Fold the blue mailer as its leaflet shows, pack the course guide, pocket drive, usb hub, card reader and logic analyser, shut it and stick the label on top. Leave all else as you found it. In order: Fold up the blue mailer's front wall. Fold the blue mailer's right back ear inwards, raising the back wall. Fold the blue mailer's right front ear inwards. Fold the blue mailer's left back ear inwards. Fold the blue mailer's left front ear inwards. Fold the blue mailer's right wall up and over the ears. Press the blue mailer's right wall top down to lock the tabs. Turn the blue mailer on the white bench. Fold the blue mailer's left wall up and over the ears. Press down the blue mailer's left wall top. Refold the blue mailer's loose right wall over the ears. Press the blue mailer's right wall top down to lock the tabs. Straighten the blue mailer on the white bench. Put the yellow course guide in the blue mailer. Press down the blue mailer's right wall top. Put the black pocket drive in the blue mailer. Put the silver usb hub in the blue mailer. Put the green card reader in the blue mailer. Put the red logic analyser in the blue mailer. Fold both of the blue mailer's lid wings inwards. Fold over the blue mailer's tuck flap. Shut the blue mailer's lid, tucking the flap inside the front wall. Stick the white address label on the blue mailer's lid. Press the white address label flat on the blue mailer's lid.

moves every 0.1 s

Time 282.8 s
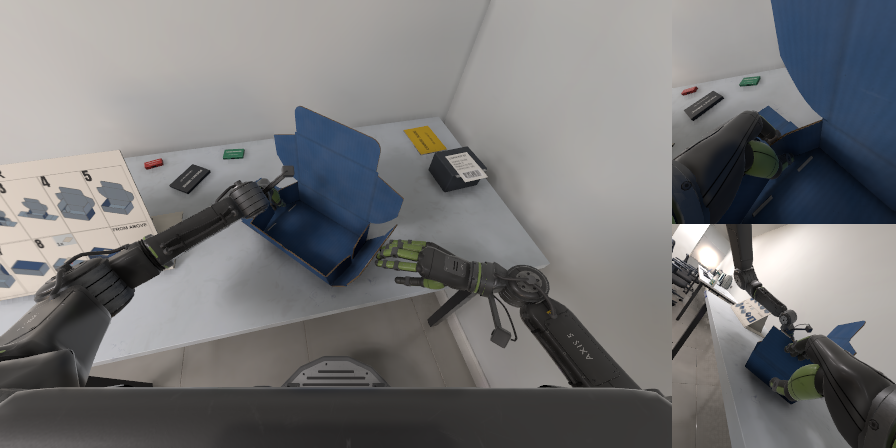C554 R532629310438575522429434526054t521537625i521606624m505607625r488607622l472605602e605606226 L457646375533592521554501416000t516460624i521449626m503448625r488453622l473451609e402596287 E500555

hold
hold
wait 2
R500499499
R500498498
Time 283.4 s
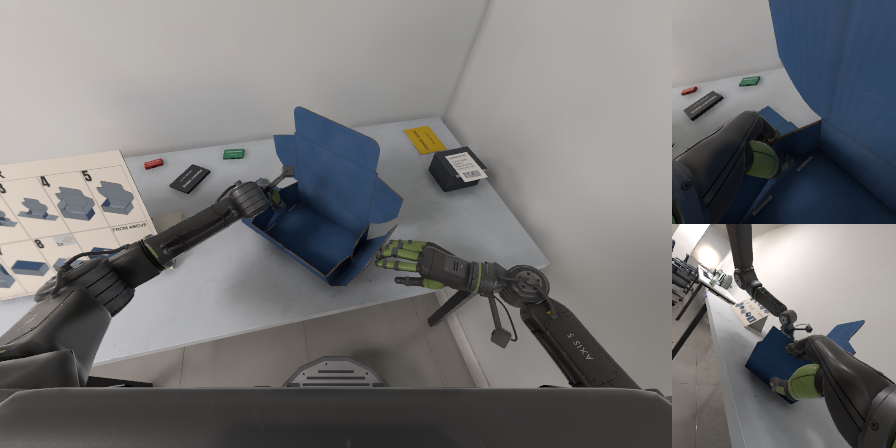C554 R532629310438575522429434526054t521537625i521606624m505607625r488607622l472605602e605606226 L457646375533592521553501416000t515460624i521449626m501448624r488453622l473451609e402596287 E500555

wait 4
Lt502465481m504512492
hold
hold
hold
R491497502500504500500 L500505498
R482494504500507500500
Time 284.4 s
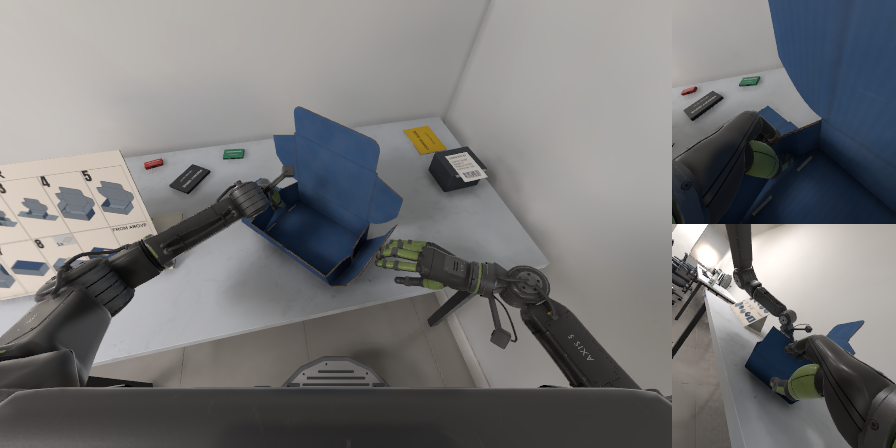C554 R530629310439575524430434527054t521537625i521606624m505607625r488607622l472605602e604606226 L457646375533592521553501416000t515460624i521449626m501448624r488453622l473451609e402596287 E500555

R476492507500509500500e493507503
R474491512500509500500 L500506498
R471493515500509500500
R470496516500509500500e482515513
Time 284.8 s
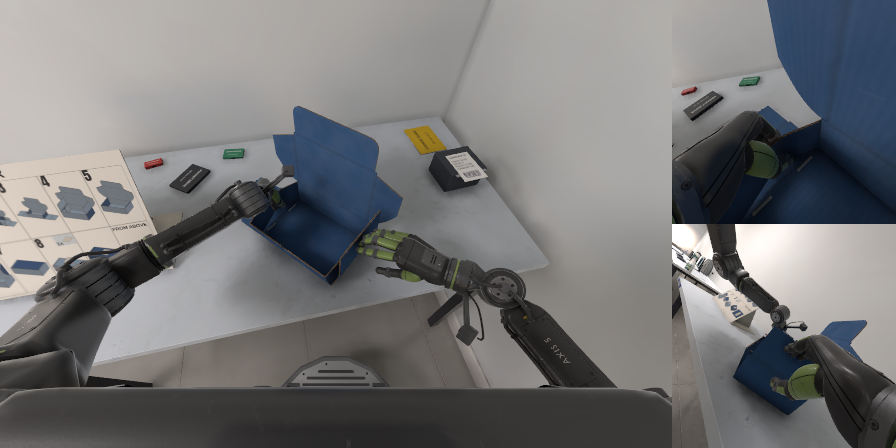C554 R520626315442576531434435536054t521537625i521606624m505607625r488607622l472605602e602610229 L457646375533592522553501415000t515460624i521449626m501448624r488453621l473451609e402596287 E500555

R471499514500509499500
R474502512500508498500m499500500 Lt501465481m504513492
R480506509499506497500
R487508506497505496500
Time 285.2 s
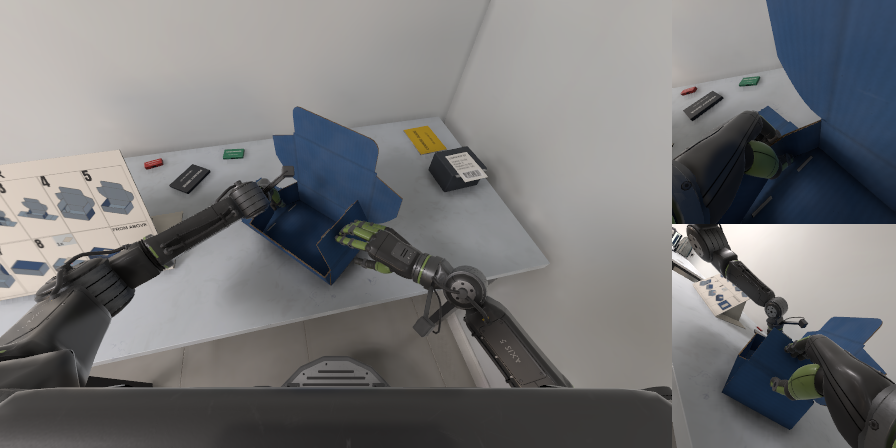C554 R509627321448577537437436544054t521537625i521606624m504606625r488607622l472605602e590617232 L457646375533592522553501415000t515460624i521449626m501449624r488454621l473451609e402596287 E500555

R491509505497503495500
R493509505496501495500
R494509504495500494500 Lm504513491
R495509504496500494500
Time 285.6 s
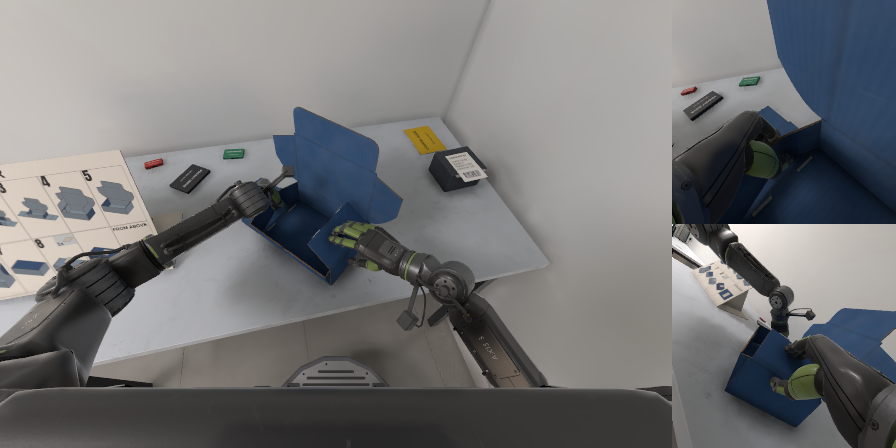C554 R506631322454582533434443549055t521537625i521606624m504608625r488607622l472605602e583621234 L457646375533592522553501415000t515460624i521449626m502448624r488454621l473451609e402596287 E500555

Re497502507
R499502501
R500501500499500499500
hold
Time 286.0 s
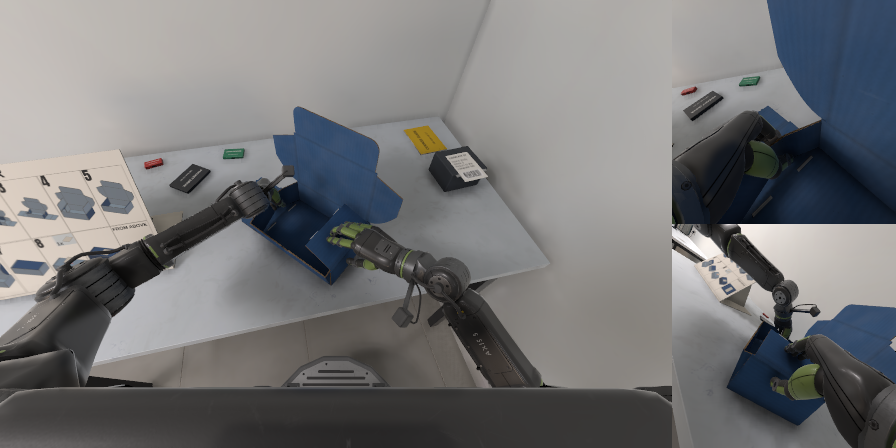C554 R505632323457584532432446550055t521537625i521606624m504608625r488607622l472605602e582621236 L457646375533592522553501415000t515460624i521449626m503448624r488454621l473451609e402596287 E500555

hold
R498505501498500498500
R496510502497500496500
R496511502496500494500
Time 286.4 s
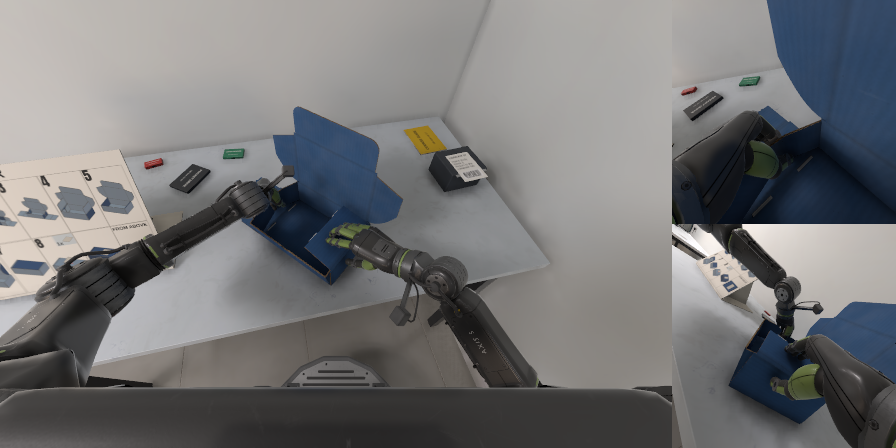C554 R505634323459586531431449551055t521537625i521606624m504608625r488607622l472605602e581622236 L457646375533592522553501415000t515460624i521449626m503448624r488454621l473451609e402596287 E500555

R497510501494500493500 Lt500466481
R497511501494500492500i500499500
R498512500494500492500m500500501e487504507
R499509500 L501505498
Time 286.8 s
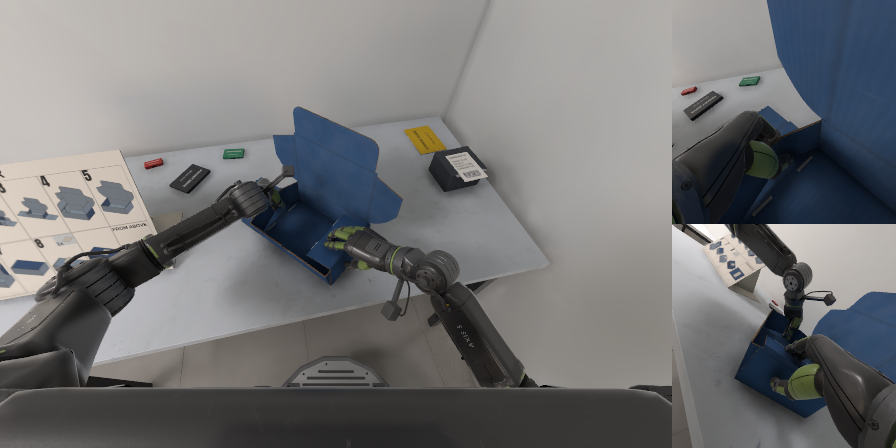C554 R504638324467591525427459555054t521537625i520605624m504608625r488607622l472605602e577624239 L457646375533592522553501415000t515460624i521449626m503448624r488454621l473451609e402596287 E500555

R500505500497499497500
Rm501499500
hold
hold
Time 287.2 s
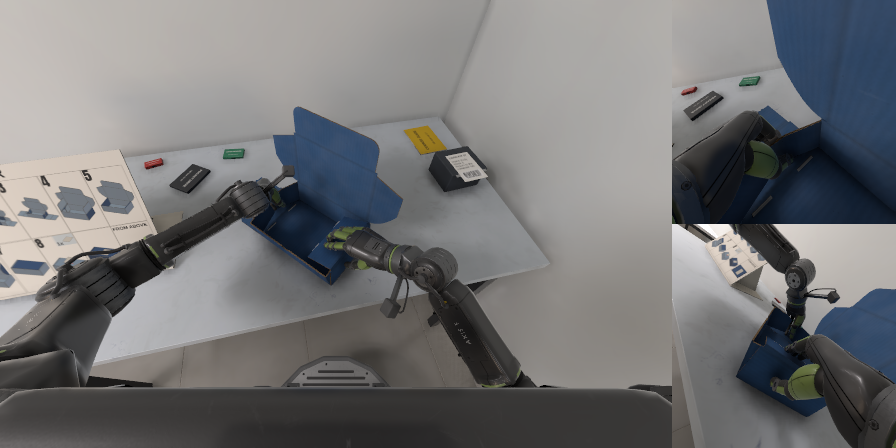C554 R504638324468592523426461555055t521537625i520605624m504608625r488607622l472605602e576624240 L457646375533592521554501416000t515460624i521449626m503448624r488454621l473451609e402596287 E500555

R500505499497500496500t494504499i501499500m500498500r500495500l500497502
R500507500495500494500
R499508501494500492500r500496500l500496502e488503509
R499509501493500490500t499504498i500495502m500497501r500499500
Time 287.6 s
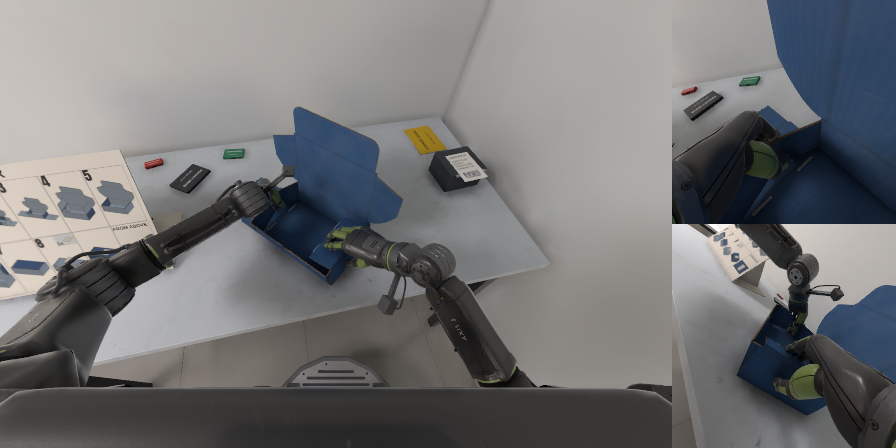C554 R504639324473594520424466556052t516540625i521606624m504607625r488604621l472601604e574624242 L457646375533592522554501416000t515460624i521449626m503448624r488453621l473451609e402596287 E500555

R499509501493500490500t500506497i500494502r500499500e486503512
R498510501493500491500i500494502r500498501
R498511501493500492500
R498512501493500492500
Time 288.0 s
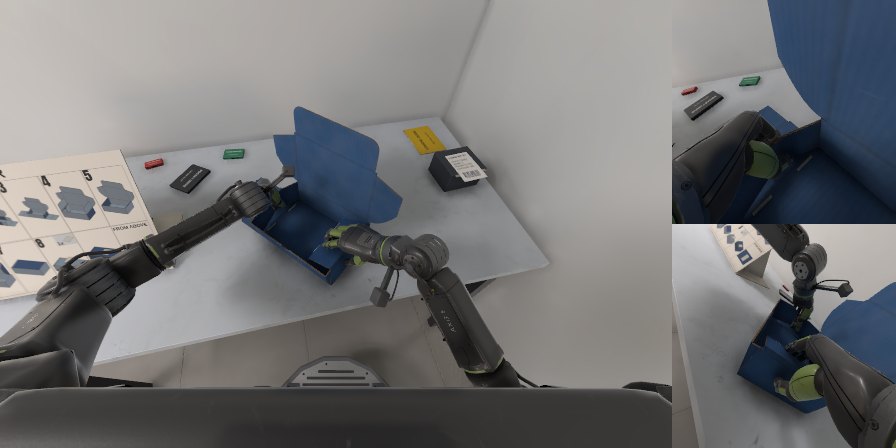C554 R503638325480597515422475558053t516539624i521607624m504607624r488604621l472600605e570625247 L457646375533592522554501416000t515460624i521449626m503449624r488453622l473451609e402596288 E500555

Rr500499500
hold
R500513500
Rr500498501
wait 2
Ri501498501m500498502r500505500l500504498
Rm500496502r500506499 Lt499466482i497526486m502514491
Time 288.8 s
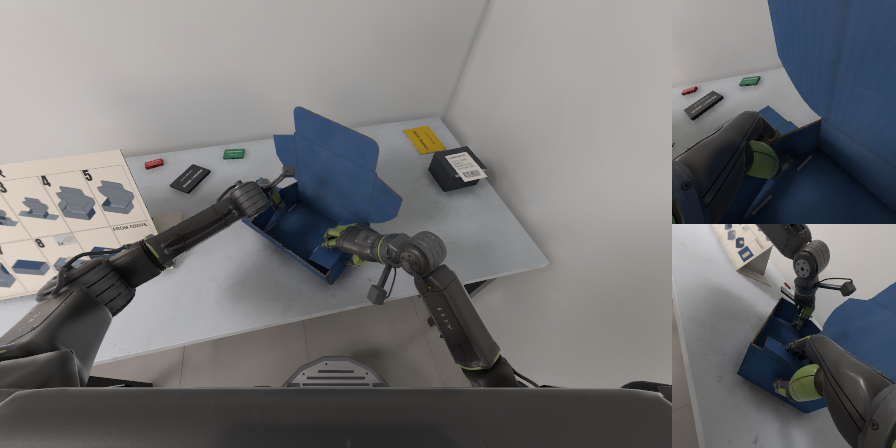C554 R503638325482597514422477558054t516539624i521608623m504609624r488608621l472602603e569625248 L457646375533592522554501416000t515460624i521449626m503449624r488453622l473451609e402596288 E500555

Ri501496501m500495503r500507499l500503498
Ri501493502m500492503r500502499l500501499
Ri501491503m500489504r500498500 Lm500511493
Ri501493503m500487504r500496501
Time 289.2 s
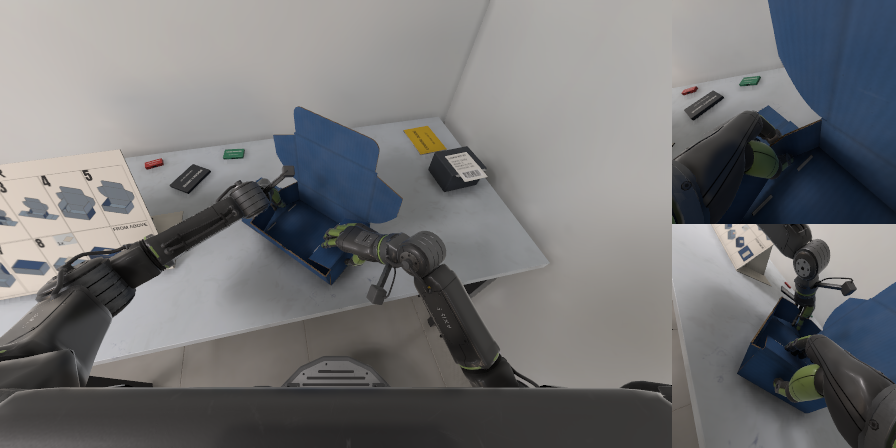C554 R503638325482597514422477558054t516539624i521607624m504608625r488609621l472604602e569625248 L457646375533592522554501416000t515460624i522449626m506448624r488454621l473451609e402596288 E500555

hold
Lm499510494
hold
hold
R503509498499499501500
